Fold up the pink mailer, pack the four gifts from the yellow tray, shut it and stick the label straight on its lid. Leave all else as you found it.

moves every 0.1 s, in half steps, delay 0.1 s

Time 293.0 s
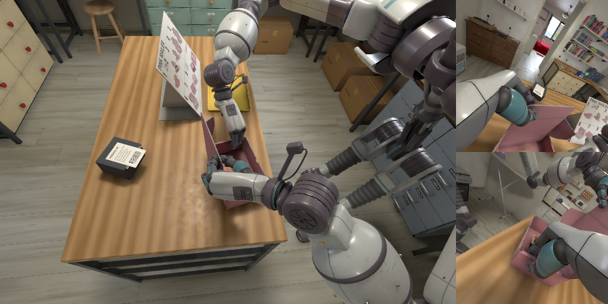C556 R518678378503599490533490406003t522545653i532568655m506570654e549592503 L503629323476554581594492533000t521453653i529436655m506435654e624656231

L500498500497500503500i500520491m501509496
L504498501494500513500
L508500502491502524500e530510497
L511502503490500534500e542518498
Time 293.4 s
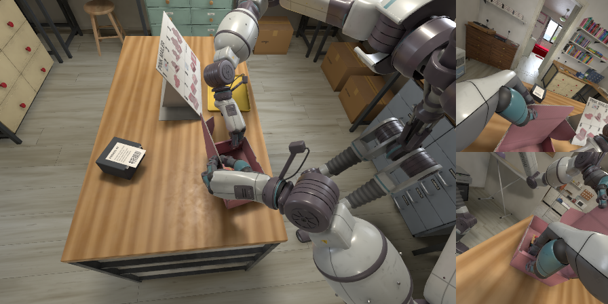C556 R518678378503599490533490406003t522545653i532568655m506570654e549592503 L503628323473555579594498533000t521453653i526436654m506436654e625656231

L515502505487500538500e548526502
L517504505487500538500
L515504505487500538500
L515506505489500538500i502522491m500506497
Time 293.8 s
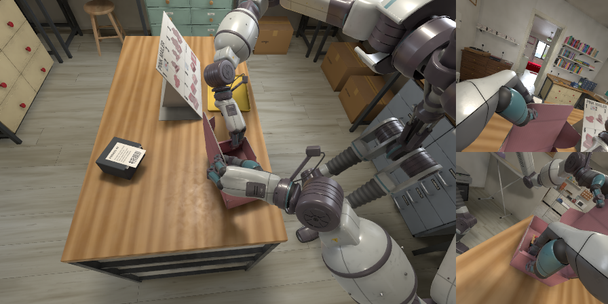C556 R518678378503599490533490406003t522545653i532568655m506570654e549592503 L506628324460553575592524532000t521453653i526435655m507437653e633661231

L517508505486500540500
L519510506486500540500
L519510508486500540500t499472488i495522490m500503498
L517510507488502540500
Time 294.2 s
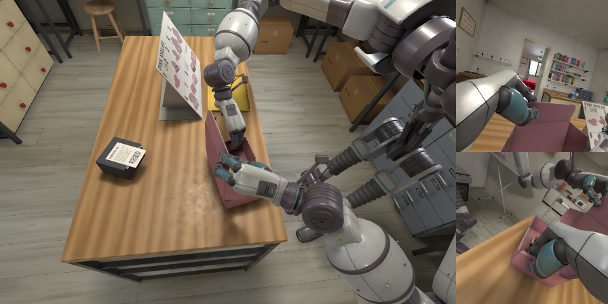C556 R518678378503599490533490406003t522545653i532568655m506569654e549592503 L508629325446548570582550529000t526453653i535434656m506439653e643668235

L515512507488502540500
L515516505489500538500
L513516504488500534500
L508514502492500521500t496473488i493524489m500502499
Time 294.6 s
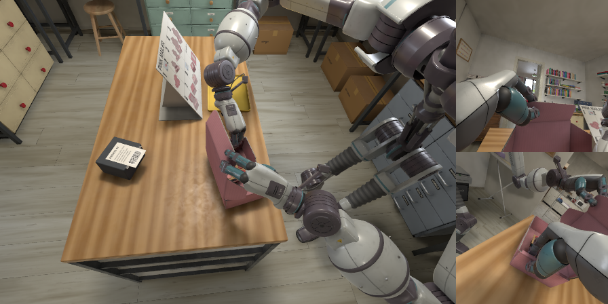C556 R518678378503599490532490406003t522545653i532568655m506569654e549592503 L512630326435538566566571524000t527453653i535434656m506438652e652675241

hold
L498508499499502502500
hold
hold
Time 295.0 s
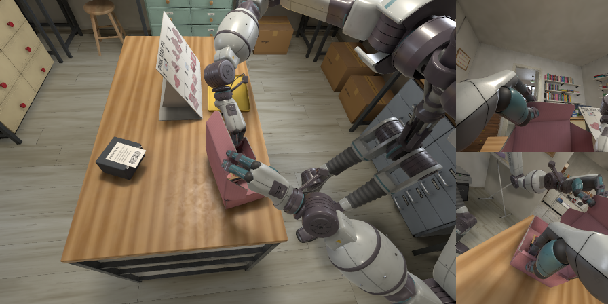C556 R518678378503599490532490406003t522545653i532569655m506569654e549592503 L512631326433535566561576522000t525452652i532433656m506438653e655678243

hold
L502512499494500513500
L506518502491500524500t496475489i496525488
L510524503488500532500
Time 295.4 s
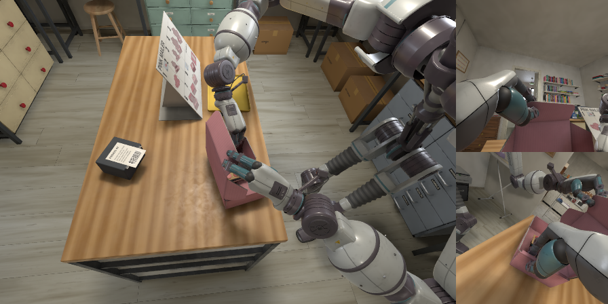C556 R518678378503599490532490406003t522545653i532568655m506569654e549592503 L513631326431532565557580520000t525452652i532433656m506437653e656678243

Rt504530488i497478490 L510526503488500534500
L508528502488500534500
L504528501488500532500
L504528499488500532500
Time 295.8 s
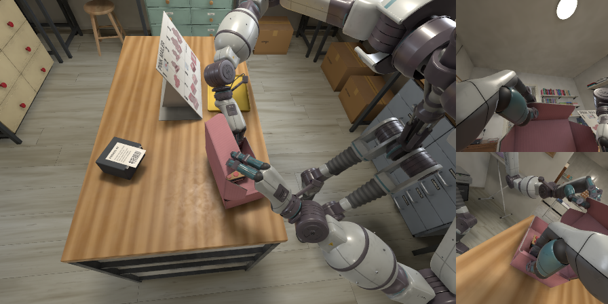C556 R518678378503599490533490406003t521545653i527569655m506569654e549592503 L515634327425521563537592513000t524452652i532434655m506436654e661683250

L504528499488500532500m501506498
L504530501488500532500
L500530500488500532500e497518530
L498530499486500531500t498475490m501508496e492516527
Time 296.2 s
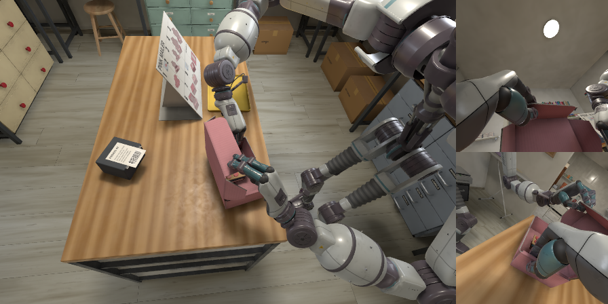C556 R518678378503599490533490406003t521545653i527569655m506569654e548592503 L516638328421508561515599506000t523452652i532435655m506434655e663687256

L497528497486502531500
L497526497489502530500
L495522496490502526500
L495516496493500517500
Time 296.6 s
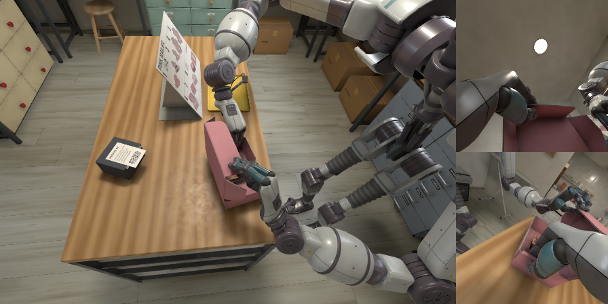C556 R518678378503599490533490406003t521545653i527568655m506569654e548592503 L516641328421495561492600498000t522452653i531435655m507433655e661691262

hold
hold
hold
Rt503515495i501489496m500496498 Lt499487496i498511496m500505498
Rt500501500i500499500m500499500 Lt501500500i500500501m500501500
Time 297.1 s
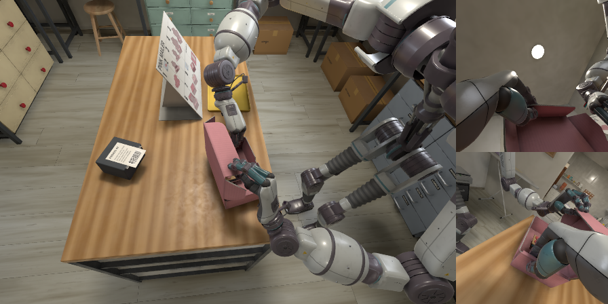C556 R518678378503599490533490406003t521545653i527569655m506569654e548592503 L516642328421492561487599496000t522452653i531435655m507433655e659691263

Rt500499500i500501500m500501500 Lt500501500m500499500
Li500500499
Rt500500499i500501499m500501499 Lt500501499i500497500m500500499
Rm500501500 Li500499499m500500499
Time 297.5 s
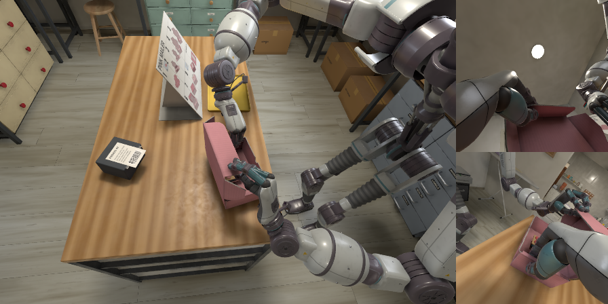C556 R518678378503599490533490406008t520542654i527570655m506571655e548592503 L516642327421492561487599496001t522454653i531434656m507431656e659691263

Rt500496500i499505500m500505500 Lt500505500i501494499m500495500
Rt501493500i501510500m500508500 Lt500509500i500492496m500491499
Rt501490500i502511500m500510500 Lt499511501i500482495m500488499
Rt501490500i502510500m500511500 Lt499511501i500478496m499490500
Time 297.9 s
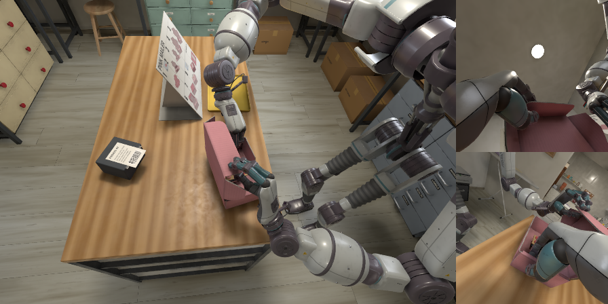C556 R518678378503599490533490406020t521537653i527578655m506578654e548592503 L516643327421493561487599495016t522461653i532425654m507424654e659691263

Rt500490500i502510500m500511500 Lt500511500i498478497m499491500
Rt500490500i501510500m500511500 Lt500511500i497483498m499491500
Rt500490500i501510500m500510500 Lt500511500i496487499m500489500
Rt500489500i500510500m500510500 Lt500511500i497489499m500487499
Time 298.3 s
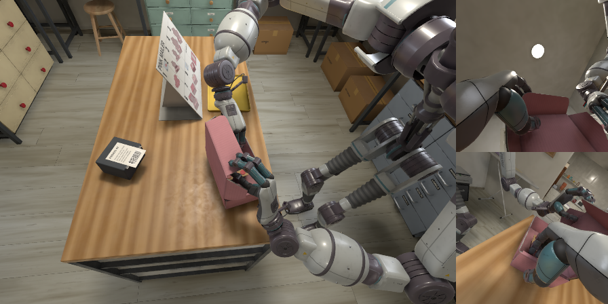C556 R518678378503599490533490406047t521524653i529591655m506592654e548592503 L516643327421493561487599496050t521474653i529397650m506410655e659691263

Rt500489500i500510500m500510500 Lt500511500i499490500m500489500
Rt500490500i500510500m500509500 Lt500511500i499491501m500491500
Rt500494500 Lt500508500i502501503m500494500
Lt500504500i503508504
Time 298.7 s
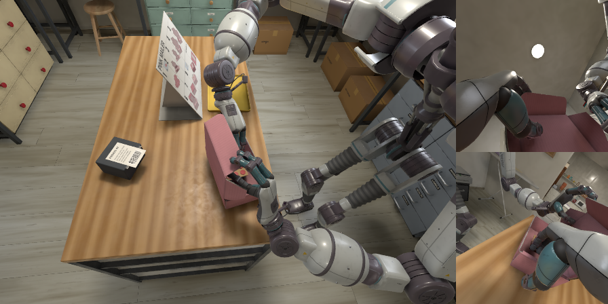C556 R518678378503599490533490406072t521511653i530604655m506604654e549592503 L516643327421493561487599496077t521488653i527384651m506396654e659691263

Lt500501500i502510503
Li501508502
L500498500t500499500i501506501
L503494497499502498500i501505500
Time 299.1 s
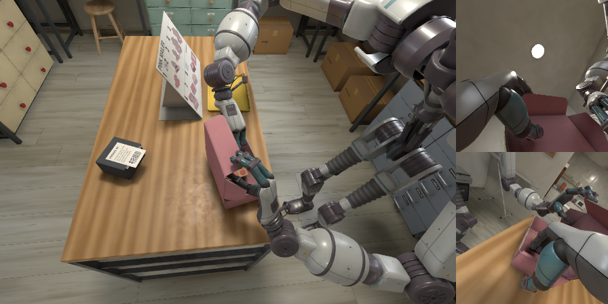C556 R518678378503599490533490406075t521510653i530606655m506605654e549592503 L516643327421493561487599496076t521490653i530394655m506394654e659691263

R500496500498500499500 L509490492495502496500
R500488500 L517484486491502495500i500502500
R499472502496502499500 L525480480488504492500
R499454502496502501500 L533476474484504489500i500499500
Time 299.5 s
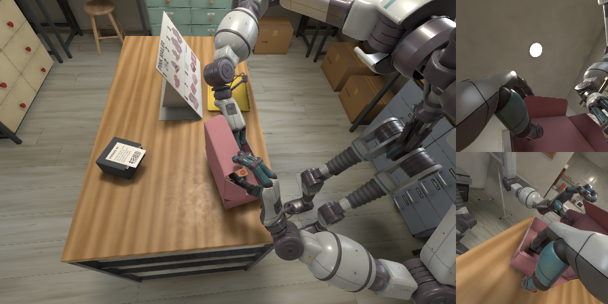C556 R518677378504599489533489406075t521510653i530606655m506605654e549592504 L518641326422497562490599492074t521490653i530397655m506394654e660688258

R497440503491502502500 L536476471483504489500
R496434505483502501500 L538476472483506489500i499498500
R490434512475506501500e541494537 L535478473483506489500i499498500
R487438517468508501500 L535480475483506489500
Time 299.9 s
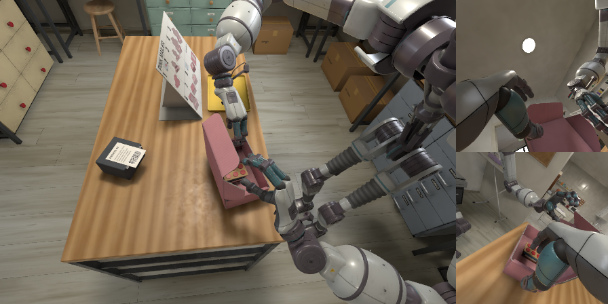C556 R517665378503598481531481407075t521510653i530606655m506605654e553590508 L525636320425511565498598480074t521490653i530396655m506394654e666677241

R485438521466508502500 L528482477484504491500i500499500
R489436522464506502500 L516482475484504489500
R490436520464506502500 L501484475483506489500
R489440517464506502500 L488486476481506488500
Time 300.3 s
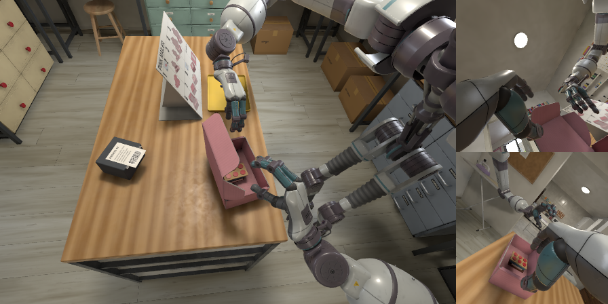C556 R515651382500591459527461412075t521510653i530606655m506605654e563590516 L530633315428525565505595469075t521490653i530395655m506394654e669662226

R485446516464508502500 L478490475481506488500
R481450515462508501500 L472490475483506489500
R474454509464508502500 L469492478483506489500
R463460499464506502500 L469496485483504487500
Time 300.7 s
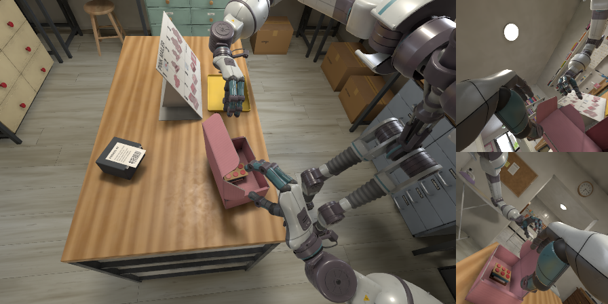C556 R512639384496578438524441423075t521510653i530606655m506605654e572592522 L526632310433538564510590457075t521490653i530395655m506394654e663645214

R447470490466506502500 L467502492484504489500
R434482482466506500500 L466510502490502493500
R433492474468508501500e461528471 L464516514493502496500
R441502466470508502500 L462518522495502496500
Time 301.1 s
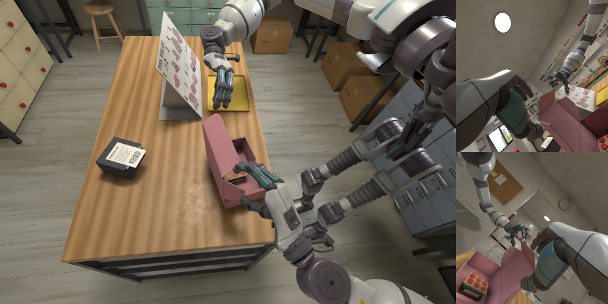C556 R501633381493563422521425437075t521510653i530606655m506605654e570595520 L519633310437548561515585449075t521490653i530395655m506394654e655634209

R454512459479506502500 L463516525495502496500
R469522457 L467516526495500496500
R480522463 L475512520
R490518472 L486506512498500499500
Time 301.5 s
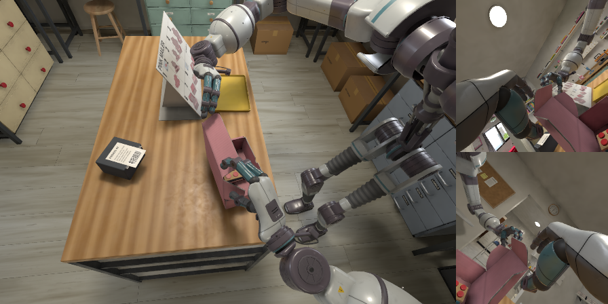C556 R492635373490553416520418446075t521510653i530606655m506605654e562602514 L512637314439552560517583446075t521490653i530395655m506394654e646633210

R496512484 L494502507
hold
L500500500
hold
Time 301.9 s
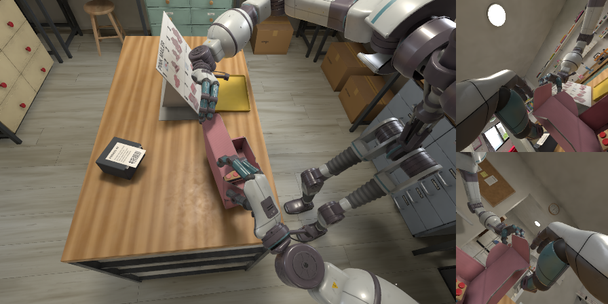C556 R491637370489553416520418446075t521510653i530606655m506605654e559604511 L511637316439552560516582446075t521490653i530395655m506394654e643634211

hold
R510504495496498501500 L506502508501502502500
R522506490493498502500 L512504516503504503500
R527506485501496502500 L512504522496506499500
R523500486515492505500 L508500523485508493500
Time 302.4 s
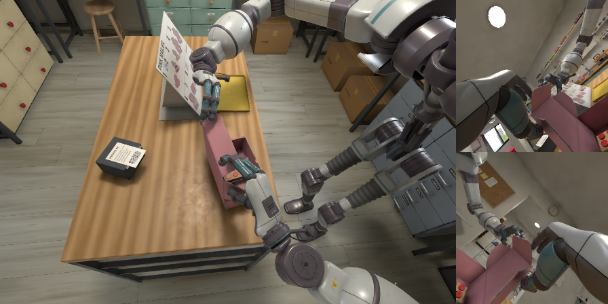C556 R493638369490551414521417448075t521510653i530606655m506605654e559605511 L512638317439551561515583446075t521490653i530395655m506394654e643635212

R520498483525488507500t501501500 L505496525475512493500
R518502482528486511500 L507500525471514491500
R518502482528484512500 L506502523471516491500t501499500e452418486
R516502482530484513500 L504502522469516491500e450428493
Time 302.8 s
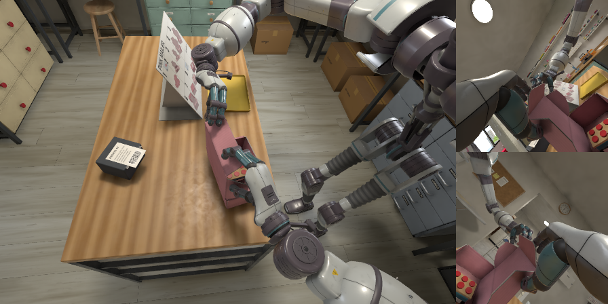C556 R498638366493562422529426439076t521509653i530606655m506605654e557600510 L514638322446561557514574434076t521491653i529394655m506394654e636622208

R514502481530486513500t501503500 L499502523467514490500t501498500e444426498
R512502481530488513500 L497502524467512492500t501497500e444418500
R511504483528490512500t500505500 L498504522471510493500
R511504484526494512500 L499504518473508494500t501495500
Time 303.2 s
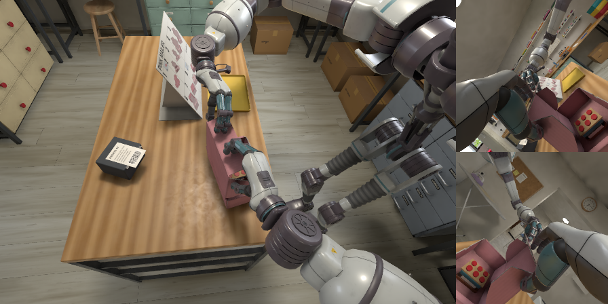C556 R501640364493575435541442429078t522507653i529606655m506605654e552593507 L514640325454575547511558419078t521493653i529394655m506394654e626608207

R510504486524496511500t500506500 L500506515475504494500t500496500
R508504488520496510500t500507500i501499500 L498504512476504495500t500493500i500502500m500501500
R505502491513496506500t499508500 L498502508484502497500t500492500i500503500m500502500
Rt499509500
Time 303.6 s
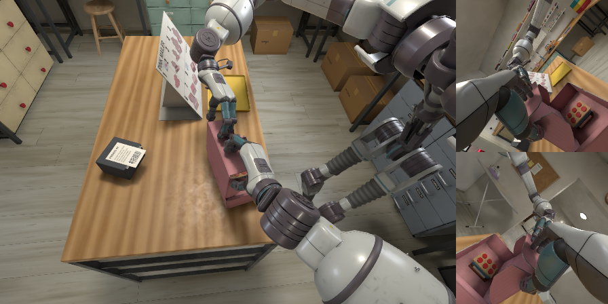C556 R502641362489584447548458423079t522507653i530606655m506605654e549587504 L515641328459584535509542410078t522493653i529394655m506394654e618594208

L499500504
Rt499510500 Lt499494500
Lt499495500i501501500m500499500
Rt499511501
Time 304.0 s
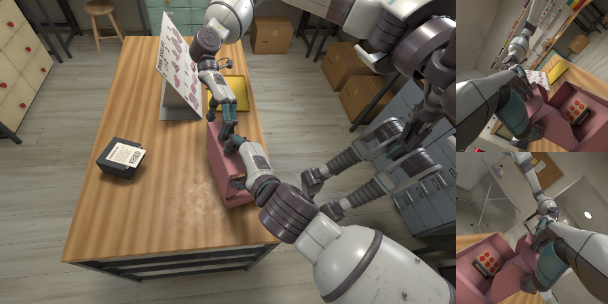C556 R502641362488585449549460422078t522507653i530606655m506605654e548586503 L514641328459585533509539409076t523492653i529395655m506396654e617592208

Ri500499500 Lt499496500i501500500
Rt499511500
hold
Rt499507500
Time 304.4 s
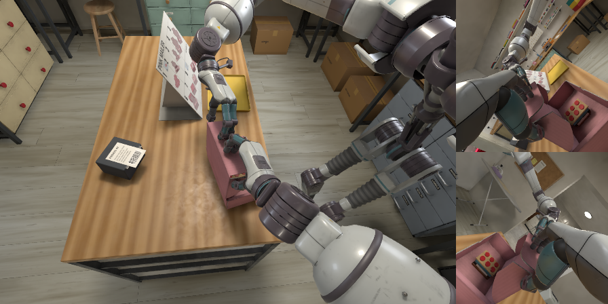C556 R502641362488585449549460422076t521509654i530606655m506605654e548586503 L514641328459585532510539409078t523493653i530395655m506395654e617592208

Rt500504500i500497500m500499500
R503500497499500502500t500505500i500495500m500498500 L501502504t499496500i500499500
R509502498499498504500 L507504506499502504500
R516504501500496508500 L514506508496504507500m500499500
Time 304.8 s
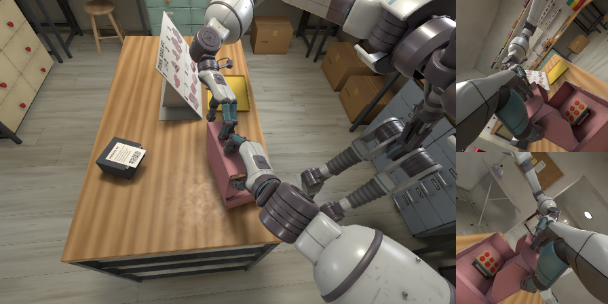C556 R502641362488585449549461422076t522508654i530605655m506605654e548586503 L514641328459585532510539409078t523493653i530395655m506395654e617592208

R524506505498494512500i500497500 L520508510493506510500
R527508506498494514500 L523508513493508510500t499496501
R529510509499494516500t500507500i500498500 L525510514492508512500t499495501i500501500
R531514507499492516500t500506500i500499500 L529514515492506514500t499494500i500502500m500501500
